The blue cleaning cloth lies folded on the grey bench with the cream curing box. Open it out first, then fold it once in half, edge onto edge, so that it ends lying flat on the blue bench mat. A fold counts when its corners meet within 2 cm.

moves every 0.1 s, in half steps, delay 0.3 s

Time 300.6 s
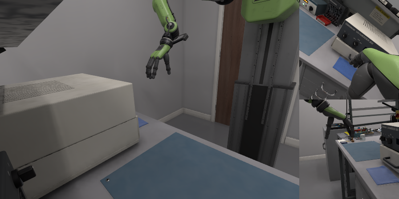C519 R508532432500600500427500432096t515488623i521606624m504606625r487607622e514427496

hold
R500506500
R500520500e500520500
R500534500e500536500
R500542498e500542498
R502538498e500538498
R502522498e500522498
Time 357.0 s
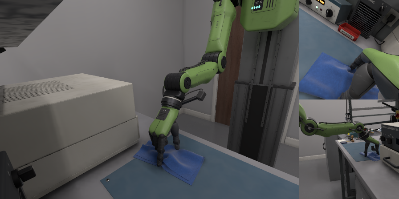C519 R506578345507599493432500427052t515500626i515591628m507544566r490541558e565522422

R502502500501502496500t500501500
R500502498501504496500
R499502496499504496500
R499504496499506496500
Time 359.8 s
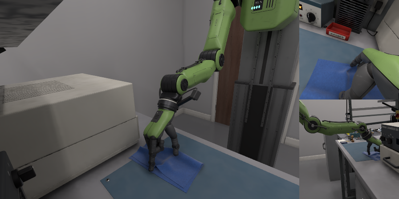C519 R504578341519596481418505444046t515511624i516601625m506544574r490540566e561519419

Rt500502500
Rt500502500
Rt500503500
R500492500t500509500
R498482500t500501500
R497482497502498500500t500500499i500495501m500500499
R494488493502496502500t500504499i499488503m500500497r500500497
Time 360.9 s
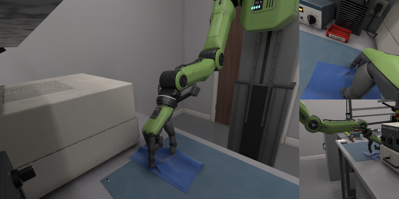C519 R503575340519597483418505442033t515521624i515594627m506544572r490540564e561519419

R493500495502496502500t500501500i500490500
R492500493502496502500t500501500i500488500
R492500493502496502500t500501500i500488500
R492500493502496502500i500488500
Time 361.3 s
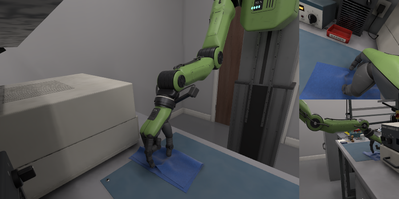C519 R501575339518597485420506441024t515527624i515587625m506544574r490540566e559517417

R492500493502496502500t500499500i500491500
R490500494502496502500t501505499i501495499m500500499r500500499
R493502495502496502500t500501500i500495500m499500500r501500500
R493500495503496503500t500503499i500495499m500500499
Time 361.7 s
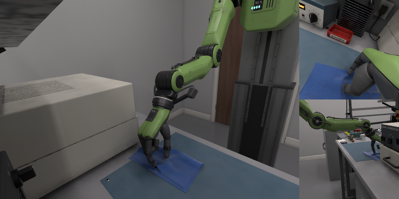C519 R500575337517598487422506438014t515528624i515571626m506544574r490540566e557514415

R493500495502496502500t499498500i499501500m500500501
R492500493502496502500t500501500i500498500
Rt501505499i501494499m500500499r499500498
R498500498t500498500i500501500m500500499r499500500
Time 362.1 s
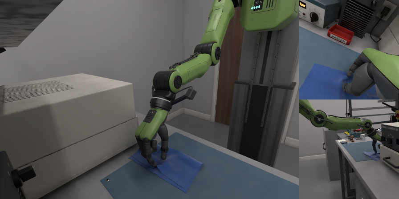C519 R498575337516598490423506436008t515531624i516565625m506544574r491540566e554512413

Rt500497501i500501500m500500501
Ri499503501m500500501
hold
hold
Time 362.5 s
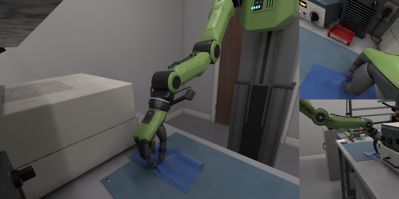C519 R497575336516598491424506435008t515531623i516564625m506544573r490540565e553510412

R502508500
R504514501i500499500
R502514500
R502512500
hold
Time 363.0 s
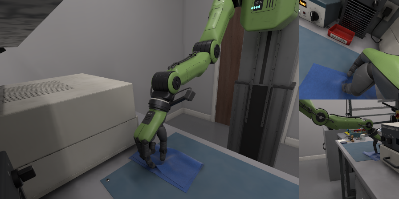C519 R497576336516598491424506435011t515529625i515565626m506543574r490540566e553510412

hold
R500502500500500502500
R500502500
R500502500500500500500
Rt500505500i500496500
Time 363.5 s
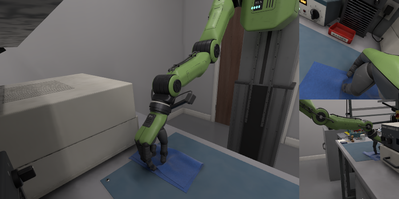C519 R498578336516598490424506435011t515529625i515564626m506543574r490540566e552509412

Ri500495500
Rt500505500i500495500
R498502498t500505500i501495500
R495502497t500505500i501495500
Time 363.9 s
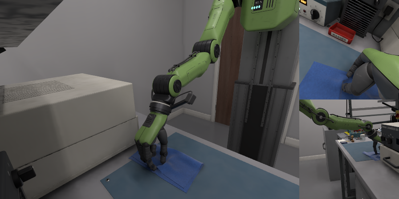C519 R497578336515598490424505435009t515529625i515563626m506543574r490540566e553510412

R495500497502500500500t500505500i501495500
R497500497t500505500i501495500
R497500497t500506500i501495500
R497500497502500500500t500506500i501494499
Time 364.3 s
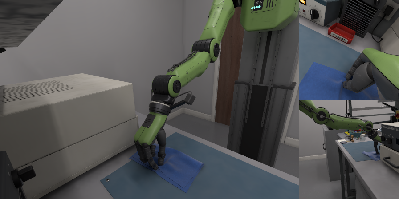C519 R497578335515598490424505435000t515537625i516556626m506543574r490540566e552509411

R497500497t500507499i500494498
R497500497i500499499
R498500498t501507497i501494498m500500499r500500499
Rt501509496i501491497m500500497r500500497
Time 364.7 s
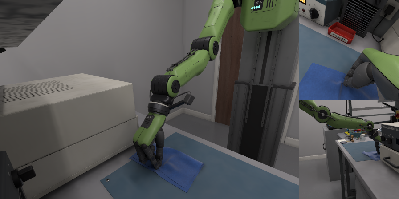C519 R496578335516598492424507435000t515541626i517551626m506543574r490540566e550507410

hold
Rm500500497r500500497
Rm500500497r500500497
Rm500500497
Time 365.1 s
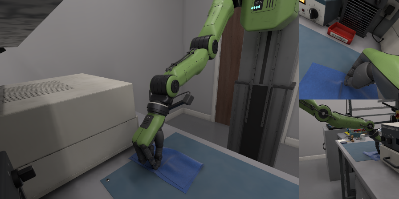C519 R496578335516598492424507435000t514542625i517551626m506544572r490541564e550505409

Rm500500497r500501497
Rm500500497
R500498498m500500497r500501498
Rr500501498
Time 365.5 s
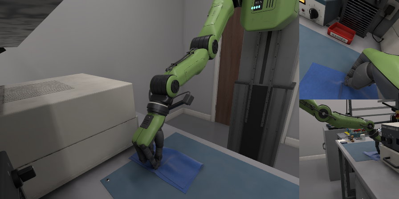C519 R496578335516598492424507435000t514542624i517551625m506544569r490541561e550505409

Rm500501498
hold
hold
R502496500t502508498i501493498m500500501r500500501
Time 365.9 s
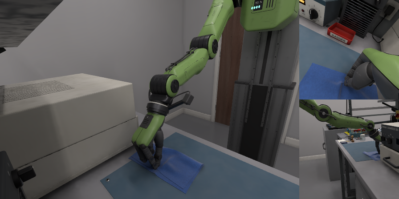C519 R496577334516598492424507435000t514541625i517551626m506544565r490542557e549505409

R502492502502498500500t501501499i500500499m500499504r500499504
R502492502500496502500t501493500i498511501m500498508r500499505
R502494502501494504500t501491499i498514501m500499508r500499506
R502500502501494504500t501493500r500499505
R502502502501494504500i499506499
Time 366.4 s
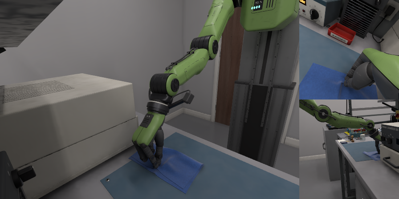C519 R496576335516598493425507434000t514539625i517551625m506544567r490542560e550506409

Ri500501499
hold
hold
hold
